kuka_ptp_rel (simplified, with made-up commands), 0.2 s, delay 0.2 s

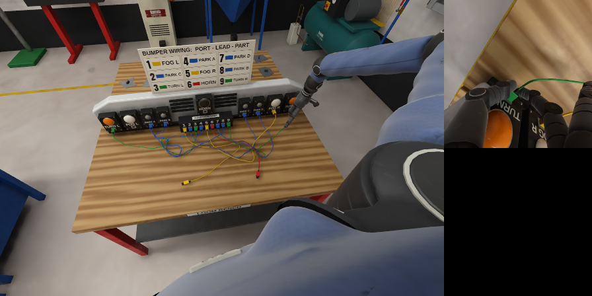R joints 86 76 -122 74 -43 3 -16, 664 -878 931, 21 -9 -97, -30 94 -15, 59, tips 0 -13 177, 15 125 157, -15 11 178. Torso joints 944. Base. Head -30 53. Camera 117 -49 1752, 52 -30 -80, -51 -86 0

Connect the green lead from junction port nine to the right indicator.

PTP_REL {A1 1.71, A2 2.33, A3 0.96, A4 3.22, A5 -2.19, A6 -1.12, A7 -1.07}
GRIP(57.0)
SET_thumb({thumb_x 0.0, thumb_y 9.7, thumb_z -3.8})
SET_middle({middle_x 0.0, middle_y 0.2, middle_z -0.8})
SET_base({forward 0.2, left -0.1, turn_left 0.05})
